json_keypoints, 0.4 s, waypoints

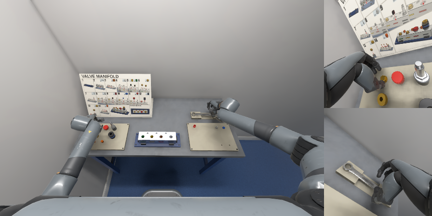R 638 -350 61, -1 0 -100, 100 0 -1, 16, tips 18 24 107, 26 69 109, 6 44 75, -13 40 66. L 534 440 47, 0 0 -100, -87 -50 0, 31, tips 17 -23 124, 26 -71 125, 6 -70 125, -13 -40 67. Base. Head 0 52. Camera 126 0 753, 62 0 -78, 0 -100 0
{"right": {"points": [638.7, -349.5, 181.4, 620.1, -349.9, 61.5, 656.0, -349.8, 61.3], "thumb": [17.7, 23.9, 107.2], "index": [26.0, 68.9, 109.1], "middle": [5.6, 43.9, 74.6], "ring": [-13.1, 40.4, 66.2]}, "left": {"points": [534.1, 439.5, 166.6, 512.3, 426.9, 46.6, 556.5, 452.5, 46.7], "thumb": [17.0, -23.1, 123.5], "index": [25.7, -70.9, 124.8], "middle": [5.6, -70.5, 124.5], "ring": [-13.1, -40.5, 66.8]}, "base": [0.0, 0.0, 0.000], "head": [0.000, 0.900]}

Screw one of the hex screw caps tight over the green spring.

{"right": {"points": [638.6, -349.5, 181.4, 620.1, -349.9, 61.5, 655.9, -349.8, 61.3], "thumb": [17.8, 24.0, 107.1], "index": [26.2, 68.9, 109.1], "middle": [5.6, 44.0, 74.5], "ring": [-13.2, 40.4, 66.3]}, "left": {"points": [533.0, 437.2, 135.5, 511.3, 424.7, 15.4, 555.5, 450.2, 15.6], "thumb": [16.5, -22.4, 124.2], "index": [25.2, -70.4, 124.9], "middle": [5.6, -70.4, 125.0], "ring": [-13.2, -40.6, 66.7]}, "head": [0.002, 0.900]}
